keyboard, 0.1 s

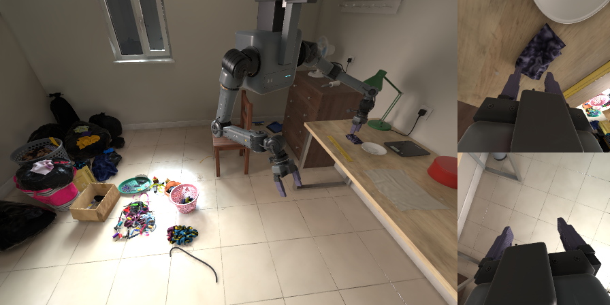R 271 644 596, 34 82 -46, -80 0 -59, 94. L 928 743 1255, 1 100 0, -86 1 -52, 50. Base. Camera 1607, 0 60 80, 100 0 0

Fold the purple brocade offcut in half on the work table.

L> d2 r1 s1 q4
